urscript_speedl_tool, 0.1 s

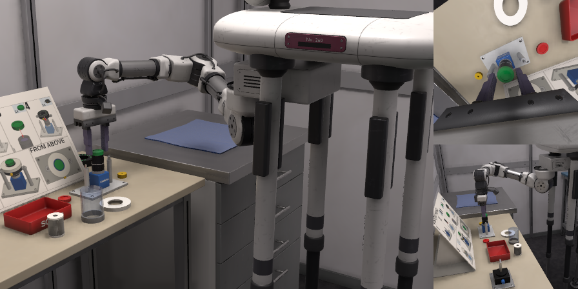R -337 521 1705, 0 100 -1, -69 -1 -72, 43. Base. Camera 644, 0 29 96, 100 0 0

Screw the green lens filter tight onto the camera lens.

speedl(in_tool([0.000, 0.000, 0.000, -0.02, -0.02, -2.23]), a=5)
rq_move(156)
set_base([0.000, 0.000, 0.00])
